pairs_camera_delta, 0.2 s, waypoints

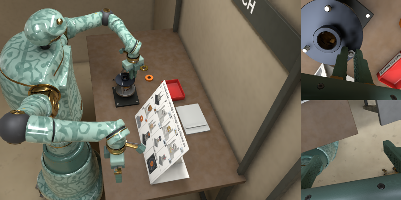R -119 242 1082, -4 67 74, 11 74 -66, 110. L -98 -134 1637, -5 67 74, 82 -39 41, 12. Base. Camera 1290, 5 -67 -74

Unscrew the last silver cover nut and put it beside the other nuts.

R: position x=+0 y=+0 z=+0 | L: position x=+0 y=+0 z=-1 rotation rx=+1.2 ry=-17.9 rz=-19.9 grip=-4 | base forward=+0 left=+0 turn_left=+0.0
